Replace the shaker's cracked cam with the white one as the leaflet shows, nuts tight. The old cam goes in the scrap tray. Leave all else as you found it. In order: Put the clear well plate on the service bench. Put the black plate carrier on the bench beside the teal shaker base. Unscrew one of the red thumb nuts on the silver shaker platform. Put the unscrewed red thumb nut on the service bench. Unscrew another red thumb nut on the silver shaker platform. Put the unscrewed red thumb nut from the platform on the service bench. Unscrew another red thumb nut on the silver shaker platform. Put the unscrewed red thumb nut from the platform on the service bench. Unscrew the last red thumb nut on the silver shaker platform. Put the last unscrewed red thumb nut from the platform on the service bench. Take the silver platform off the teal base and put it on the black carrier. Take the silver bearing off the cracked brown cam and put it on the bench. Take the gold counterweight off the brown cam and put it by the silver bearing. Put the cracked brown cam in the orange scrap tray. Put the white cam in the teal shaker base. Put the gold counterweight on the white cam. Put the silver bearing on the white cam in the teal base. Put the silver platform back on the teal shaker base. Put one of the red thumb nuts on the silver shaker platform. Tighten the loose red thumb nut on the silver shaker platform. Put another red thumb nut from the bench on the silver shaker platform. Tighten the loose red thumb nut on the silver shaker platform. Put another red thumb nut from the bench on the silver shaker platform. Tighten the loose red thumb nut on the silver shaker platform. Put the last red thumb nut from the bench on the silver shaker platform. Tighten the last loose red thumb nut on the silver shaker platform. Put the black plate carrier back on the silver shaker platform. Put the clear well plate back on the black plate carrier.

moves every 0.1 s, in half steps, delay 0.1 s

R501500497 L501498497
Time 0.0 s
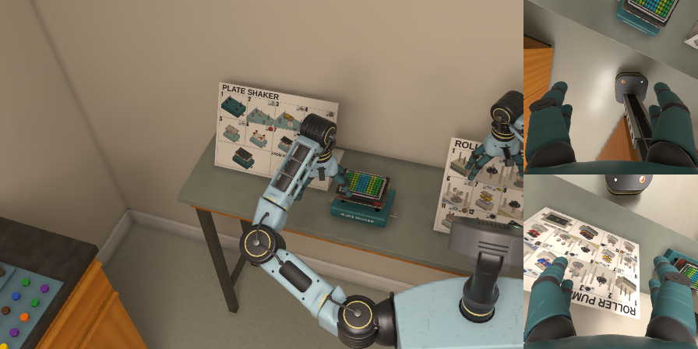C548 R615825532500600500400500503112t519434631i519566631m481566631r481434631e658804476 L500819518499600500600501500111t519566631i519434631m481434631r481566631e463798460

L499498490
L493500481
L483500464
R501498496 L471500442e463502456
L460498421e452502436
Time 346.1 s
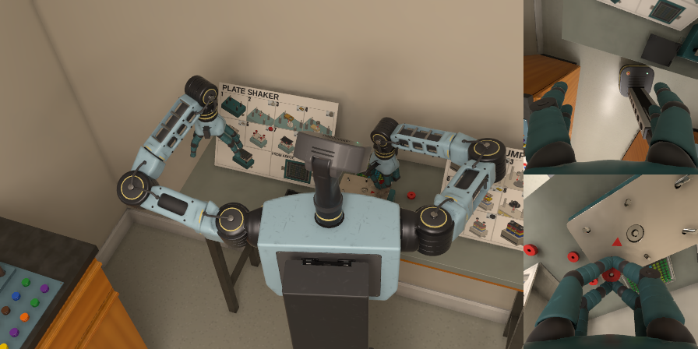C548 R547877572500600501436499577000t519498629i519506632m481505631r481499628e605810523 L426819564499600500599501489111t519566631i519434631m481434631r481566631e382799512

R499498498500508500500
R499500498500518500500
R499500498500540500500t500533471
R499502498500564500500
R499502498500596500500
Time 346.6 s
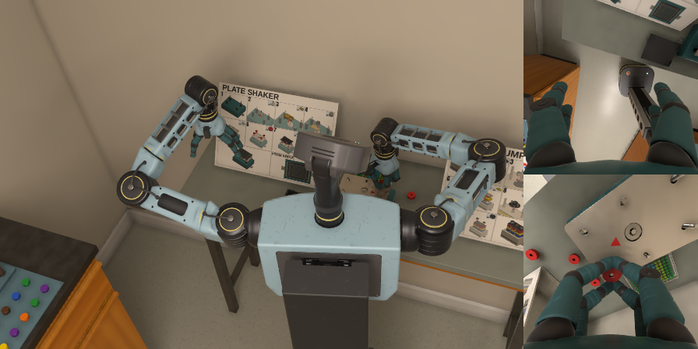C548 R548877572500600500447500585000t519499629i519506632m481506631r481499628e605811523 L426819564499600500599501489111t519566631i519434631m481434631r481566631e382799512

R499500498500620500500m500453447
R499500498500636500500r500540455
R500500500500642500500m500453446
R500500500500644500500e500498500
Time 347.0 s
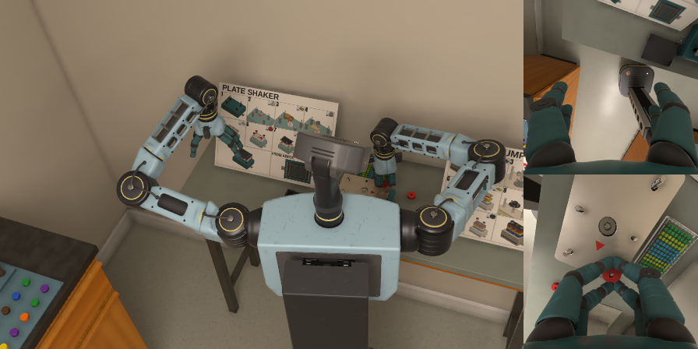C548 R548877571500600500503500600000t520499629i519507632m481507632r481499628e605811523 L426819564499600500599501489111t519566631i519434631m481434631r481566631e382799512

R502500499502644499500
R502500499502644499500
R501500497500644500500
R502500499500644500500
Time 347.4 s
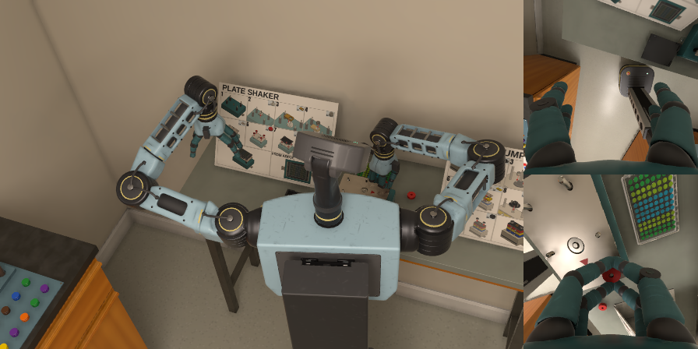C548 R548877571501600500583499556000t520499629i519507632m481507631r481499628e605812523 L426819564499600500599501489111t519566631i519434631m481434631r481566631e382799512

R502500499500644500500
R503498496500644500500t499532472
R503498496500644500500
R503498496500644500500e500500500
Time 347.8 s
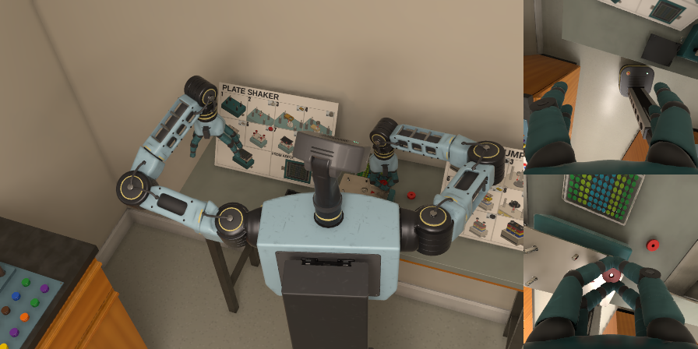C548 R547877570500600499597500475000t520499629i519507632m481507631r481499628e606813522 L426819564499600500599501489111t519566631i519434631m481434631r481566631e382799512

R503500496500644500500
R502500495500642500500
R502500495500642500500
R500498496500644500500
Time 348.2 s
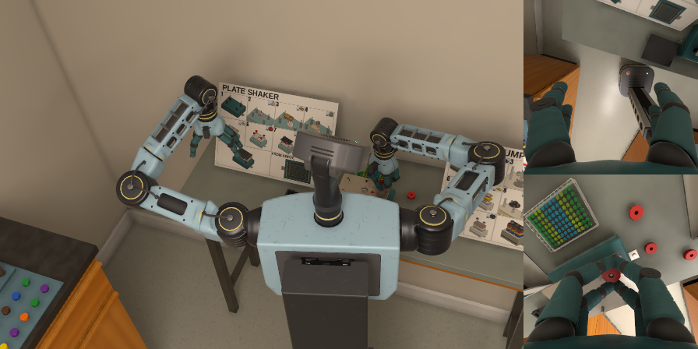C548 R547878570500600499545500411000t519499629i519507632m481507631r481499628e606814522 L426819564499600500599501489111t519566631i519434631m481434631r481566631e382799511

R500498496500644500500
R500498496500644500500e498504501
R500498496500644500500
R501500497500644500500
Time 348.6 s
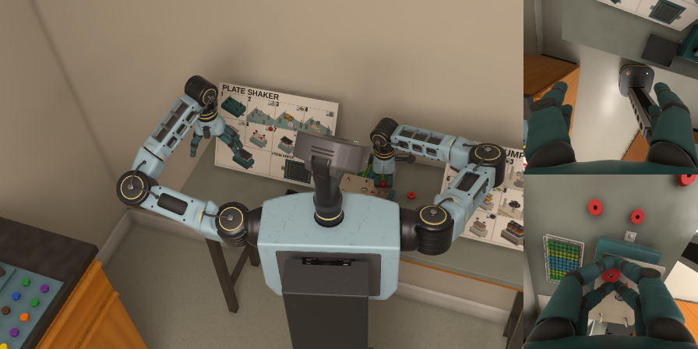C548 R546877570499600500474500404000t519499628i519507632m481507631r481499628e606815522 L426819564499600500599501489111t519566631i519434631m481434631r481566631e382799511

R501500497500644500500t499533472
R504500498500644500500t499532472e498506501
R503498496500644500500
R503498496500642500500
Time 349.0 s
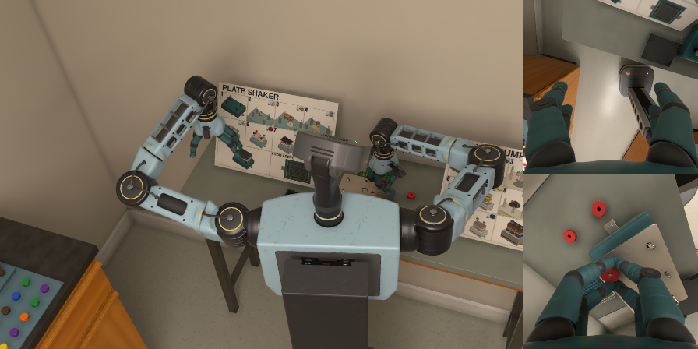C548 R546878571500600500406500465000t519499628i519507632m481507632r481500627e606816522 L426819564499600500599501489111t519566631i519434631m481434631r481566631e382799511

R503498496501636502500t499533472
R503500496501596502500
R502500495501552502500
hold
